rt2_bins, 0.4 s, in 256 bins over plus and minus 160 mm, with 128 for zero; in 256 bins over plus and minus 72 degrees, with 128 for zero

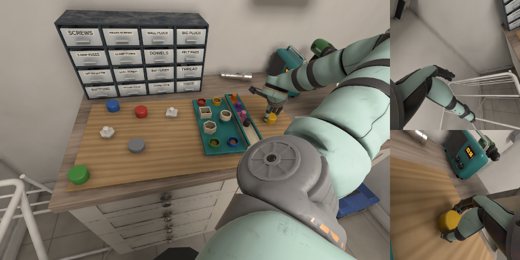R 165 -711 32, 0 0 -100, -24 -97 0, 44, tips 13 10 105, 20 66 105, 5 67 105. L 481 201 369, 0 0 -100, -100 0 0, 81, tips 13 10 103, 18 -89 104, 3 -90 105. Base. Head -52 42. Camera 94 -67 490, 39 -58 -71, -78 -62 8

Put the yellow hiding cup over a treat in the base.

0 143 133 146 127 128 135 173 129 143 126 127 123 127 128 121 126 128 128 128 128 128 128 0 128 128 128 128 128 128 128 128 128 128 128 128 128 128
